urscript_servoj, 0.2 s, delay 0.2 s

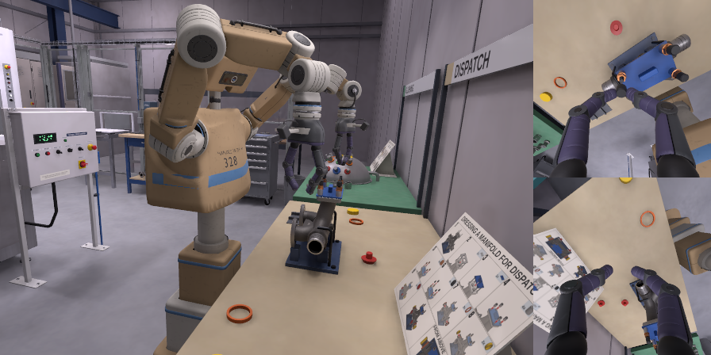R joints 152 29 -138 99 -73 48 -6, 375 -322 352, 0 0 -100, -86 50 0, 26, tips 0 -22 146, 0 21 147. L joints 137 -5 -133 66 -69 61 -147, 445 131 347, 0 0 -100, -50 -87 0, 11, tips 0 13 146, 0 -14 146. Torso joints 567. Base. Camera 476 -1018 523, -25 94 -22, 96 26 4
servoj([2.6550, 0.5107, -2.4156, 1.7257, -1.2806, 0.8412, -0.1040]) # right
rq_move(202) # right
set_thumb([0.000, -0.022, 0.146]) # right
set_index([0.000, 0.021, 0.147]) # right
servoj([2.3950, -0.0839, -2.3291, 1.1433, -1.2116, 1.0598, -2.5685]) # left
rq_move(232) # left
set_thumb([0.000, 0.013, 0.146]) # left
set_index([0.000, -0.014, 0.146]) # left
set_torso([0.567])
set_base([0.000, 0.000, 0.0000])

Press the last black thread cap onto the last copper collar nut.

rq_move(201) # right
set_index([0.000, 0.022, 0.146]) # right
servoj([2.3562, -0.0323, -2.2632, 1.2216, -1.2018, 0.9578, -2.5106]) # left
rq_move(255) # left
set_thumb([0.000, 0.004, 0.142]) # left
set_index([0.000, -0.001, 0.140]) # left
